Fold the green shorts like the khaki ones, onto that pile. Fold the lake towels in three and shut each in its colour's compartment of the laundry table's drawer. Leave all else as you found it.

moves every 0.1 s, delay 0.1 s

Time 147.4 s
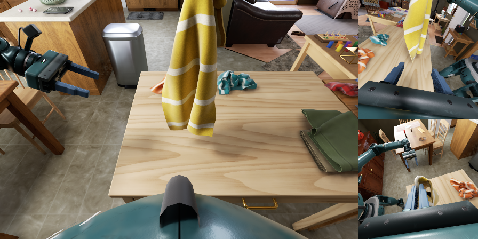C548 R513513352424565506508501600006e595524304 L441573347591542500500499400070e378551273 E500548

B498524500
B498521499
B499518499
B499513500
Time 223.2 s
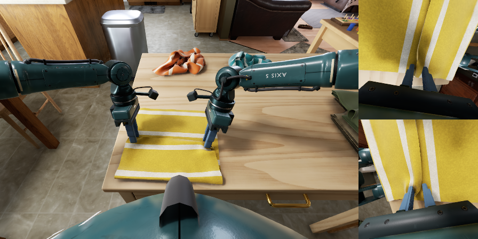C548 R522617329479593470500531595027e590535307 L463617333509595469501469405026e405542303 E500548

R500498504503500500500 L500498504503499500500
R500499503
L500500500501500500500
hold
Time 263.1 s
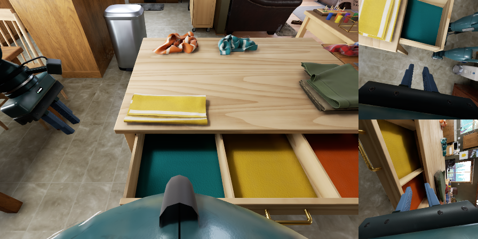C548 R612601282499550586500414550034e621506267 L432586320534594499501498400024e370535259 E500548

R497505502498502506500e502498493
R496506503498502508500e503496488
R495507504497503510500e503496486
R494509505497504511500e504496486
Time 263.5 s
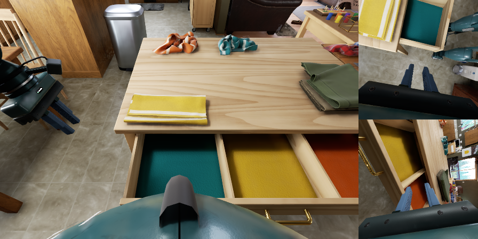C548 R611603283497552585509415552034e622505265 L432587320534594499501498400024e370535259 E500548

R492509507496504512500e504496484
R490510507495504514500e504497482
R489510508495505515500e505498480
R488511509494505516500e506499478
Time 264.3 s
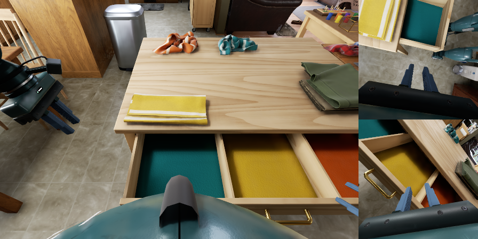C548 R602611290483561578550438560034e627504248 L432586320534594499501498400024e370535259 E500548

R481506514490504518500e506509477
R481504514489504518500e506511477
R481503514488504516500e506512478
R480501514487504515500e505516481
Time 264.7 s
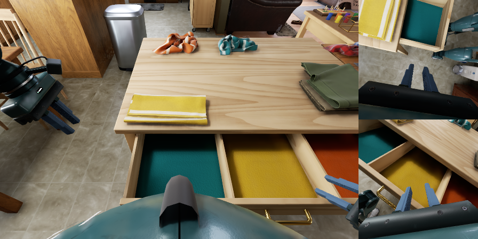C548 R594614296471566570568463563034e630508238 L432587320534594499501498400024e370535259 E500548

R480499514486504514500e505518484
R482497513485504513500e505519486
R483495512485504511500e505520489
R486493511485505508500e505520492
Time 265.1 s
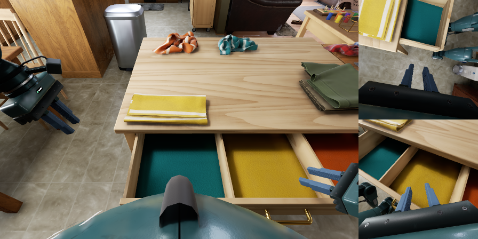C548 R584613303459573556577495563034e633518230 L432586320534594499501498400024e370535259 E500548

R487490510485505507500e504520495
R492488510485506504500e504520496
R494486509485506502500e503520501
R497485508486506500500e503518504
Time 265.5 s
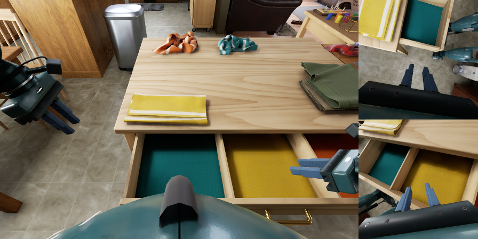C548 R580609307457579544581514557034e634524228 L432586320534594499501498400024e370535259 E500548

R500483507487507498500e503518504
R503481506488508497500e502514506
R505480505489509495500e502513509
R507480505491509494500e502511509
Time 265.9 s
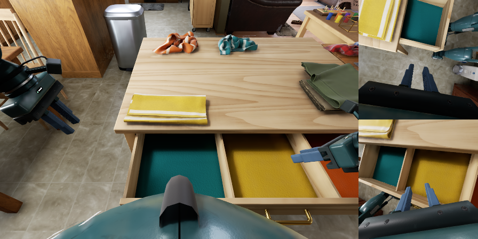C548 R580602310462587532587522544034e635531230 L432586320534594499501498400024e370535259 E500548

R509479504492509494500e501509510
R511478502493510493500e501507510
R511478502494510493500e501506510
R511478501495510493500e500504510
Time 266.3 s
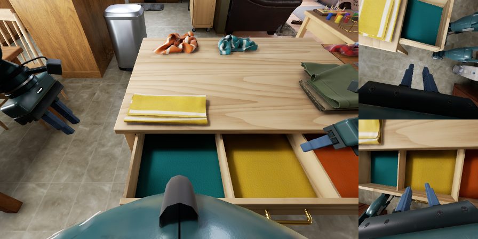C548 R583593312475594525594518528034e636536233 L432587320534594499501498400024e370535259 E500548

R511479501496510493500e500503510
R511480500497510493500
R510482499498509494500
R509484499498507494500
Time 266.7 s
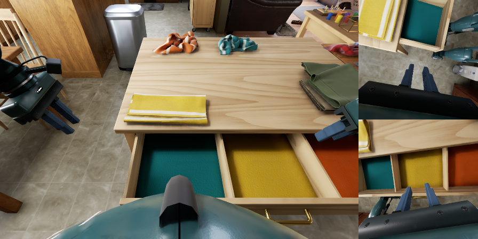C548 R589582312490597522599508511034e636537238 L432586320534594499501498400024e370535259 E500548

R507487499498506495500
R506489500499505496500
R504492499500504498500
R503495499500503499500
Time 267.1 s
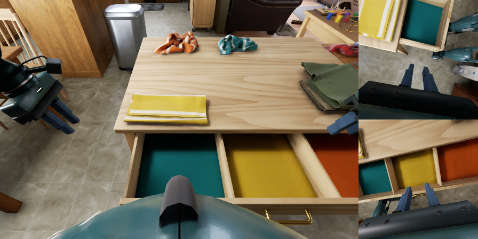C548 R592577312498598521600502503034e636537240 L432586320534594499501498400024e370535259 E500548

hold
hold
R499500501500500499516 L500500500500500500526
R496501503 L501500503500498500500
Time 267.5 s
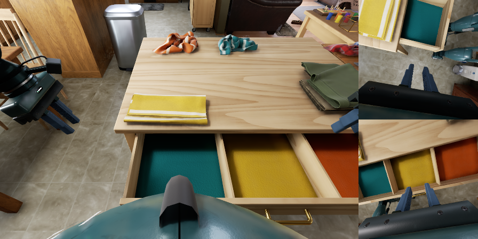C548 R592576312499598521600501500034e636537240 L432586320534594499501498400024e370535259 E500548

R493502506 L503500506500496501500
R489504511 L506500510499493502500
R484506514 L507500512499490503500
R480507517 L508500515499488503500
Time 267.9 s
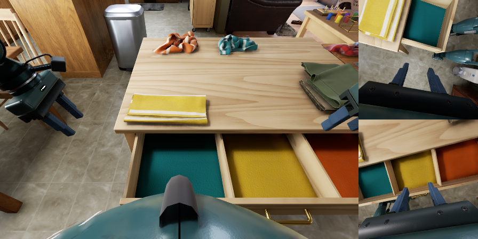C548 R589577314500598521600500500050e635538245 L434586322533594500507498400050e371534262 E500548

R478507520 L509500516499487503500
R477508521500501500500 L510501517499486503500
R477508520 L509501517499486504500
R478508519 L509501516499486504500
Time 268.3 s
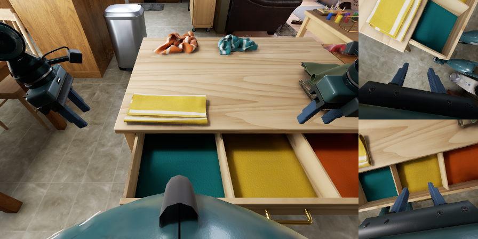C548 R580580322500598520600500500050e632541259 L438586329528596504526497403050e374533269 E500548

R478508519 L509501516499486503500
R477508520500501500500 L509502517499486503500
R477508520 L509502517498486503500
R477508520 L509502517498486504500e514493519
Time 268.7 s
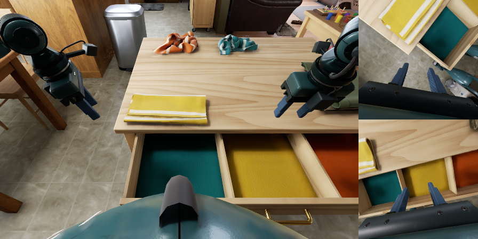C548 R570583331500598520600500499050e627544272 L441587336522597508546497411050e378531277 E500548

R477509519 L509502517499487504500e515491518
R476508519e483504524 L508502517500487504500
R477508519500501500500e481502524 L507503516499486503500
R477507519 L508502516499486502500
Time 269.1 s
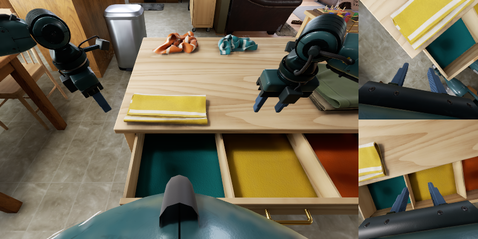C548 R560587339500598520600500498050e619547284 L445588344514599509563498422050e385528285 E500548

R477508519 L508503516498486502500
R477508519 L508504516498486502500
R476509518501501501500 L508505516499486501500
R476509518 L508506516499486501500
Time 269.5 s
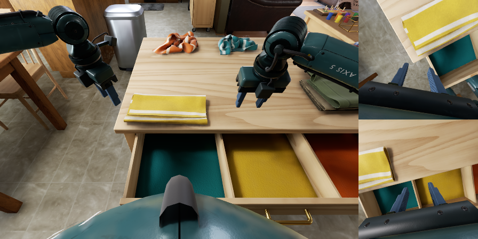C548 R550590347501598520600500497050e610549293 L448589351509599509578499437050e392528292 E500548

R476508519 L507506516499486501500
R476508519 L507507516499486501500
R477509519500501500500 L507509516499486501500
R477509519 L507510516499486500500
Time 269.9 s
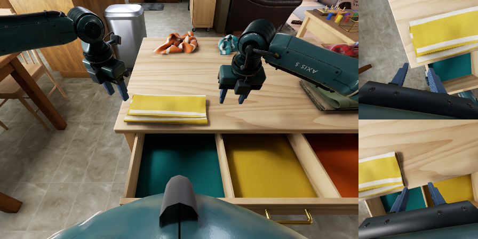C548 R538595356500598520600500496050e597551302 L452592359505599509591499458050e400529299 E500548

R476509519 L507510517499486500500
R476508518501501501500 L507510517499486501500
R476508517 L506511515499486501500
R479508516 L505511514499487501500
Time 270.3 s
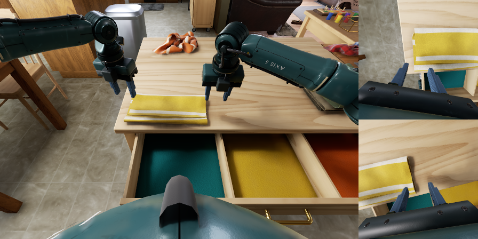C548 R529598363500598520600501495050e588552307 L455596365503600508597499475050e406531303 E500548

R481507514 L504509512499489501500
R486505511 L504507509499492500500
R490503507 L502504506500494500500
R495501503 L501502503500497500500
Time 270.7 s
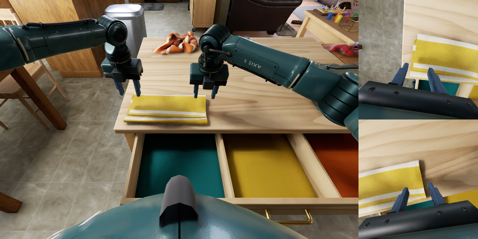C548 R521601369500598520600501495050e579553310 L456600370501600506600499492050e413534307 E500548

hold
R500500500
hold
R500501500
R500503501 L499503500
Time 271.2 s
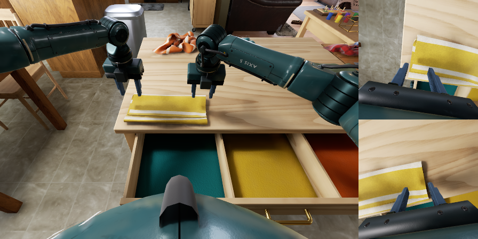C548 R520601370500598520600501495050e577553310 L457601371501600506600499495050e414534307 E500548

R501507501 L499507500e501501501
R501511501 L499513501e502503501
R501515501500501501500 L499516501e502505501
R500518501 L499520501
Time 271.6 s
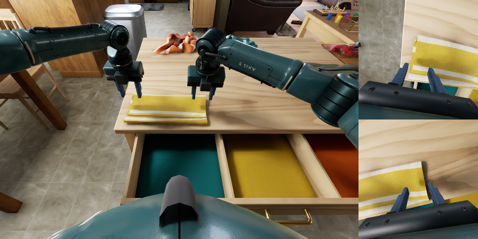C548 R520604370500598520600501495050e577554310 L456604371501600506600499495050e414535307 E500548

R501520501 L498521501
R501519502 L498521501
R501517502 L498518501
R500512501 L499513500
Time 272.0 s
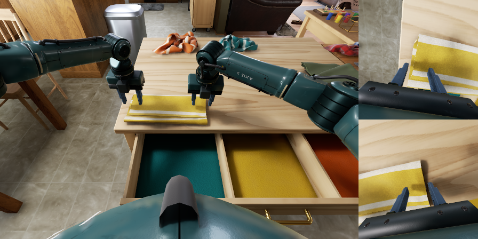C548 R521612371499598520600502494050e577558309 L456613372501600506600499494050e415539308 E500548

R500509500 L499508500
L499504501
L500502501
hold
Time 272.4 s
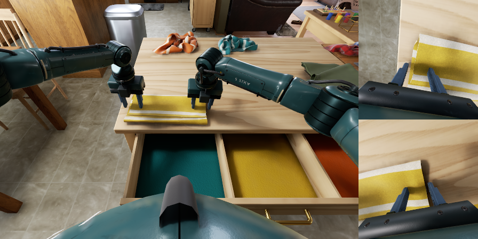C548 R521617371499598520600502494050e576559309 L455617372501600506600499494050e416542308 E500548

hold
R501500500
R500502500 L500501500
R500503501 L500503500
R500503501 L500504500
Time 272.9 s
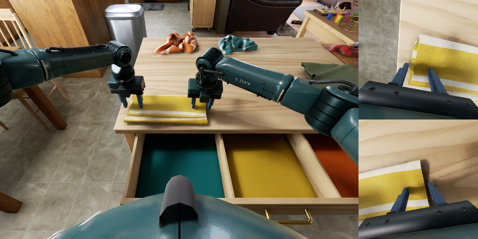C548 R521617371499598520600502494050e576559309 L455617372501600506600499494050e416542308 E500548

R500503501 L500504500
R500504500 L500503500
R500504501 L500503500
R500504501 L500503500
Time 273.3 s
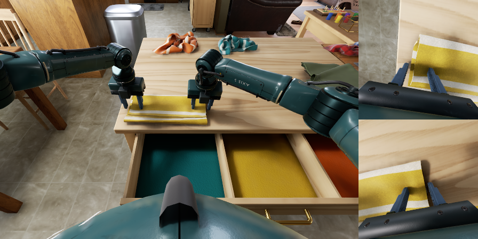C548 R521618372499598520600502494050e576560309 L455618372501600506600499494050e416543308 E500548

L500503500
L500503500
R500503501500500500494 L500504500500500501494
R499503501 L501504500
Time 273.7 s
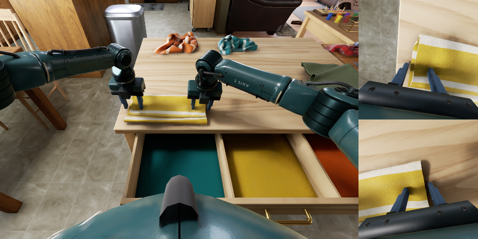C548 R521618372499598521600502494050e575560309 L455619372501600506600499494050e416543308 E500548

R499504500500501500494 L502503500500500501489
R499504500 L501503500
R499504500499500499490 L500504500499500501490
R498504500499500499490 L501504500
